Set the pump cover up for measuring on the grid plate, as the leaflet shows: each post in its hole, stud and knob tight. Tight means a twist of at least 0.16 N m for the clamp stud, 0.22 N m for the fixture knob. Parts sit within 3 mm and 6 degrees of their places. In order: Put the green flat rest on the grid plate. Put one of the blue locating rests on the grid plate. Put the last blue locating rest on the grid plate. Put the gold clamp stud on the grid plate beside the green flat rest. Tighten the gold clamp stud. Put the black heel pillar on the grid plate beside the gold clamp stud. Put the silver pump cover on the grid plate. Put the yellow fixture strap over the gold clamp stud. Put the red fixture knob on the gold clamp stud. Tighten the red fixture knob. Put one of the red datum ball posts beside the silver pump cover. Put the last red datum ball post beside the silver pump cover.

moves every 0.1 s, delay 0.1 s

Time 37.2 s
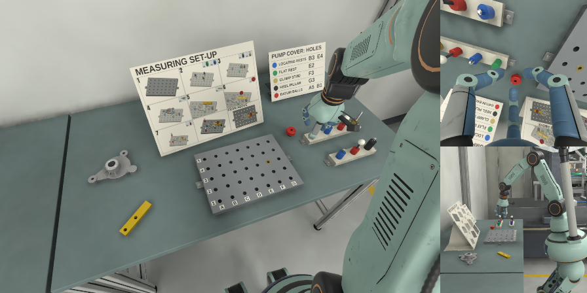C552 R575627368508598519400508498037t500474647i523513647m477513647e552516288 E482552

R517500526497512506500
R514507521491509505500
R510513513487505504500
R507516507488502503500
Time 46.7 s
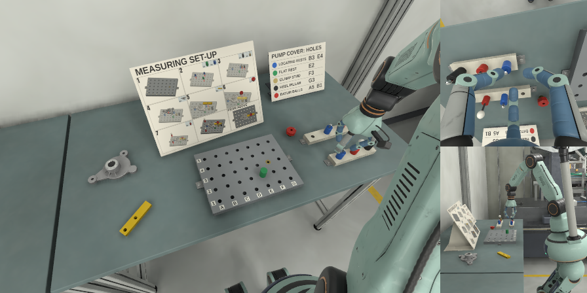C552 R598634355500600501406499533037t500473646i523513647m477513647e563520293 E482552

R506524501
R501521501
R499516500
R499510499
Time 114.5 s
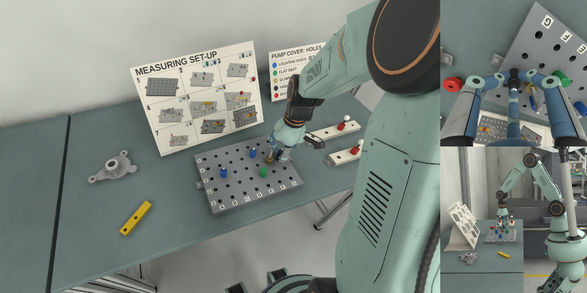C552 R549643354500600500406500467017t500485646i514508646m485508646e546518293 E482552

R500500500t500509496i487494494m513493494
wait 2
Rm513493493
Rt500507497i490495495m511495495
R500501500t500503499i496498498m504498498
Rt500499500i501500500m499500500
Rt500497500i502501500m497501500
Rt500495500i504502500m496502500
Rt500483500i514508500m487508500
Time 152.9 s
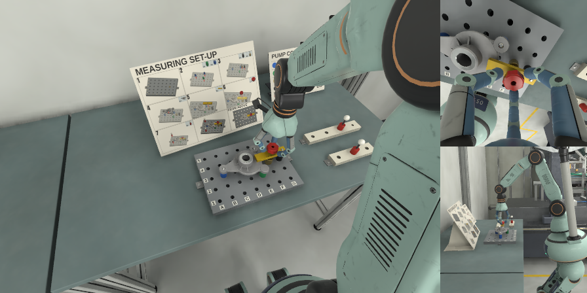C552 R539631350501600499595500530041t500472647i524514646m476515647e544514283 E482552

R500500500500446501500
R501500500500446500500
R500500500500445500500
R500500500500445500500
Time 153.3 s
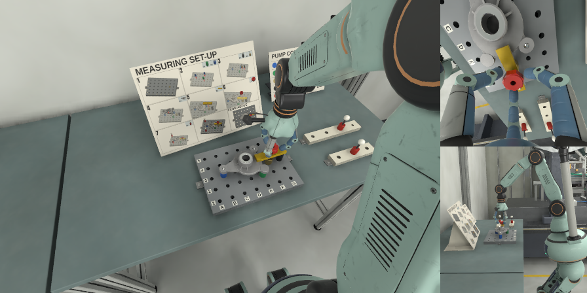C552 R540631350500600499541500591041t500472647i524514646m475514646e544514283 E482552

R500500500500445500500
R500500500500445500500
R500500500500445500500
R500500500500445500500
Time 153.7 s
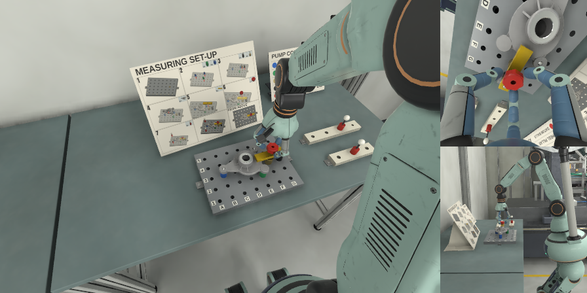C552 R539631350500600499460501592041t500472647i524514646m475514646e544514283 E482552

R500500500500446500500
R500500500500445500500
R500500500500445500500
R500500500500445500500
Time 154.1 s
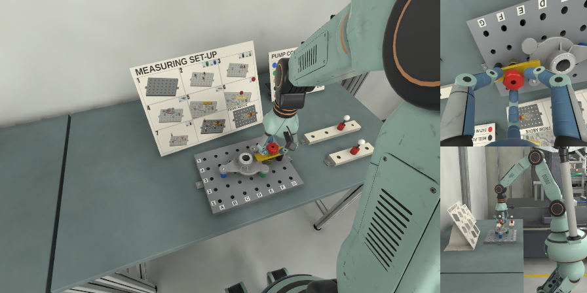C552 R540631350500600499405500531041t500472647i524514646m475514646e544514283 E482552

R500500500501445500500
R500500500501445500500
R500500500500445500500
R500500500500445500500
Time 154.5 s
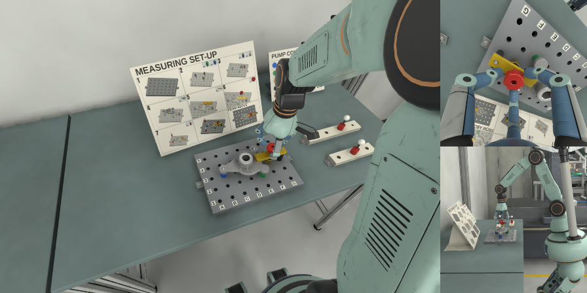C552 R540631350500600500413500451041t500472647i524514646m475514646e544514283 E482552

R500500500500446500500
R500500499500450500500
R500500500500468500500
R500500500
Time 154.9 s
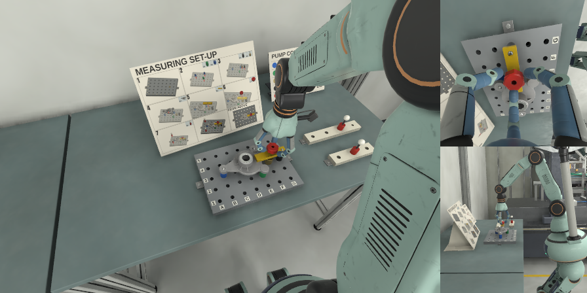C552 R539631350500600499476499403041t500472647i524514646m475514646e544514283 E482552

hold
R500500500500500500500
hold
Rt500506499i497498500m504498500
hold
R500500500500501500500t500505500
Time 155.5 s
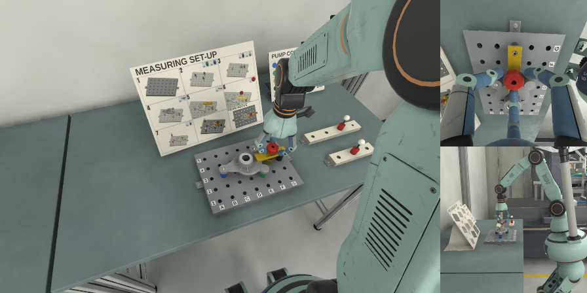C552 R539631350500600499486499401039t500473647i524514646m476514646e544514283 E482552

R500500500500502500500t500504500i497498500m504498500
R500500500500507500500t500499500i497498500m504498500
R500500500500526500500i501500500m501499500
R500500500500545500500t500509496i490495495m509493495
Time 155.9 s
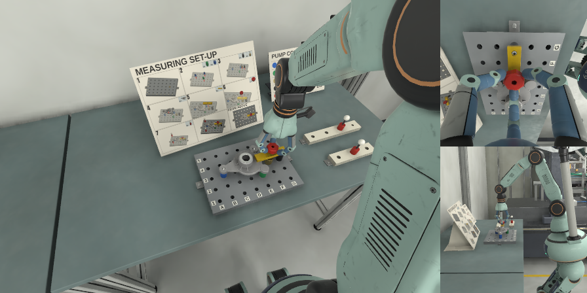C552 R539631350500600499481499402032t500477647i522512647m480513647e544514283 E482552

R500500500500553500500t500519492i479489489m520487488
R500500500500555500500t500524488i472485483m527483482
R500500500500555500500m526484483
R500500500500554500500
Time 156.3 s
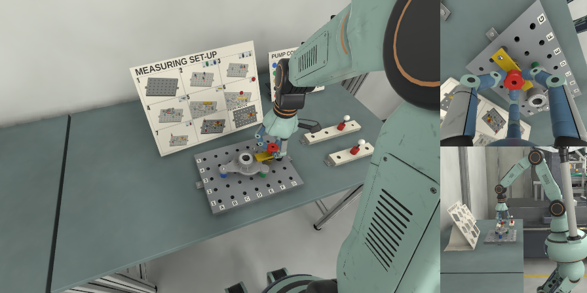C552 R540631350500600500419500442027t500479646i520511645m482512645e544514283 E482552

R500500500500554500500
R499500500499555500500
R499500500499555500500
R499500500500555500500
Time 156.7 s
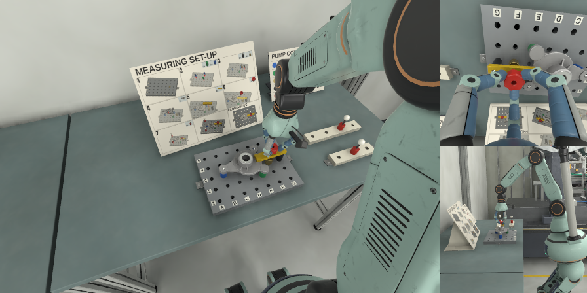C552 R540631350500600499402500520027t500479646i519510645m482512645e544514283 E482552

R499500500500555500500
R499500500500555500500
R499500500500555500500
R499500500500555500500
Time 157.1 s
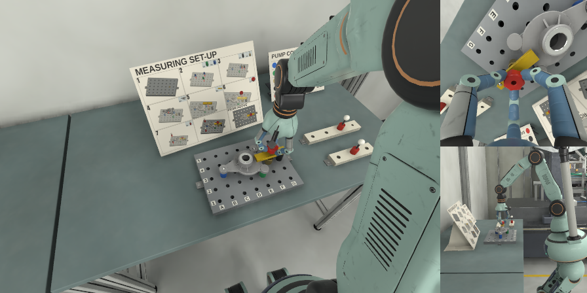C552 R540631350500600499450501586027t500479646i519510645m482511645e543514283 E482552

R500500500500555500500
R500500501500555500500
R499500501500555500500
R499500501500555500500
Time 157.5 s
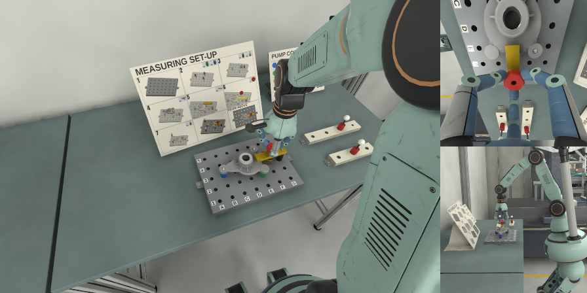C552 R540631350500600499531501595027t500479646i519511645m482511645e544514284 E482552

R500500501501555500500
R500500501501555500500
R500499501500555500500
R500500501500555500500
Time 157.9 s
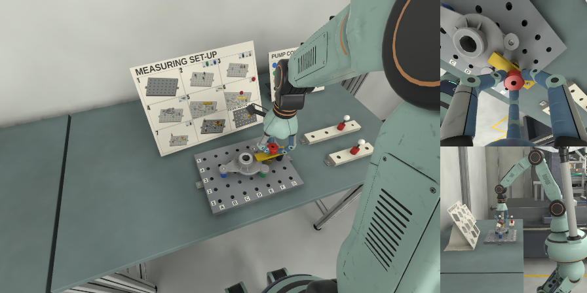C552 R540631350500600500591500541027t500479646i519511645m482511645e544514283 E482552

R500500501500554500500
R500499500500554500500
R500500500500555500500
R500500500500555500500
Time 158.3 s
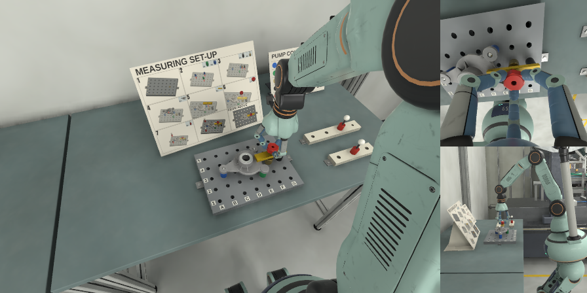C552 R539631350500600499592500460027t500479646i519511645m482511645e544514283 E482552

R500500500500554500500
R500500500500551500500
R500500500500532500500
R500500500500510500500
